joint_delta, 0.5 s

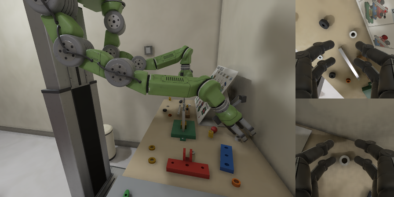R joints -13 15 36 32 21 -50 92, 714 -23 35, 60 23 -77, 36 -93 0, 36, tips 18 -26 147, 18 26 147, -18 26 147, -18 -26 147. L joints 21 -14 69 51 131 134 -99, 474 351 106, 0 0 -100, 88 -48 0, 37, tips 19 26 146, 18 -27 147, -18 -26 147, -18 26 146. Torso joints 736. Base. Camera 513 -601 345, -30 91 -28, 95 29 -6

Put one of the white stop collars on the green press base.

R500504489496497514494482t500510500i500491500m500491500r500509500 L500500500500500500500499i500500500m500500500r500500500 B500500500
